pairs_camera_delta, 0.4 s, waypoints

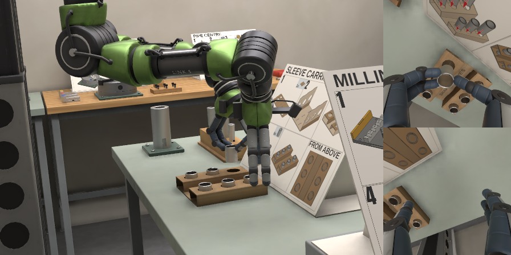R 134 79 1135, 6 98 20, -10 21 -97, 126, tips 0 -75 145, 12 74 147, -12 74 147. L 100 57 1401, 3 97 24, 75 14 -65, 21, tips 0 19 129, 12 -18 130, -12 -21 131. Base. Camera 1284, -6 -98 -21

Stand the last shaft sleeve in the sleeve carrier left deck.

R: position x=+0 y=+0 z=+0 rotation rx=-0.1 ry=+0.0 rz=+0.0 grip=-1 thumb thumb_x=+0 thumb_y=-1 thumb_z=+0 index index_x=+0 index_y=+0 index_z=+1 middle middle_x=+0 middle_y=+0 middle_z=+0 | L: position x=+0 y=+14 z=+1 rotation rx=-0.1 ry=+0.1 rz=-0.4 grip=-15 thumb thumb_x=+0 thumb_y=-3 thumb_z=-1 index index_x=+0 index_y=+2 index_z=-1 middle middle_x=+0 middle_y=+6 middle_z=-2 | base forward=+0 left=+0 turn_left=+0.0
